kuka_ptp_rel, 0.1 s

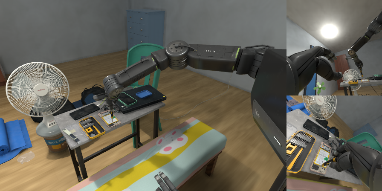R joints 91 23 -120 54 70 -73 102, 669 -292 102, -4 -2 -100, 47 -88 0, 6, tips 13 30 104, 19 48 104, 4 49 104, -9 36 47, -18 35 42. L joints -7 43 -40 109 31 38 20, 398 81 110, 54 -82 -19, -42 -7 -90, 40, tips 13 -13 104, 20 -66 105, 5 -66 105, -9 -34 56, -18 -33 50. Torso joints 552. Camera 416 414 602, 11 -86 -50, -99 -12 0

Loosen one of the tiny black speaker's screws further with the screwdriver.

R: PTP_REL {A1 -0.02, A2 -0.02, A3 0.01, A4 -0.06, A5 0.01, A6 0.00, A7 -0.03}
R: GRIP(0.0)
L: GRIP(40.3)
